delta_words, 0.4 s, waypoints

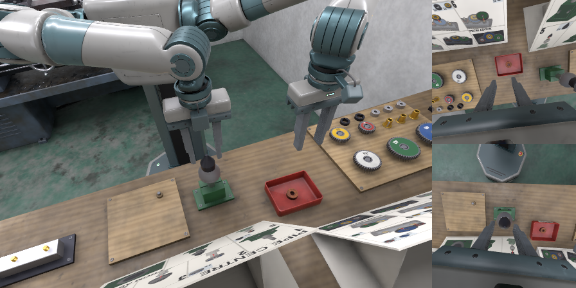R -64 455 394, 0 100 0, 98 0 20, 52. L 184 448 413, 0 100 0, -96 0 -29, 43. Base. Camera 644, -6 73 68, 100 8 0

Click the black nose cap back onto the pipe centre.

R left 57 up 71 away 14 tipaway 0 L right 0 tipaway 0 B500500500
